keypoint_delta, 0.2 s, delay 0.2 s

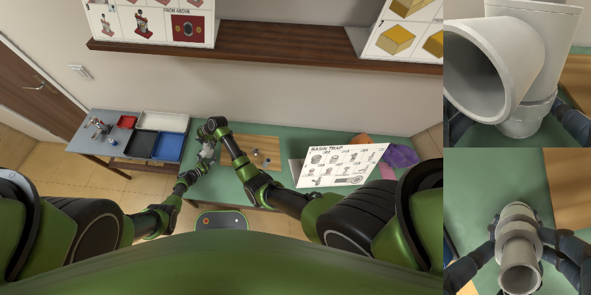R -86 816 444, 1 100 -1, 96 -1 -26, 43, tips 0 -30 144, 12 29 146, -12 30 147. L -89 937 439, 24 24 94, 97 0 -25, 53, tips 0 37 145, 12 -35 146, -12 -31 146. Base. Camera 1764, 0 89 46, 100 0 0

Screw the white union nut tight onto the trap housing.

R501500498525498522470500485t500523493i500481495m500479495 L500500500485500504514500497t500474493i500522495m500519495 B500500500
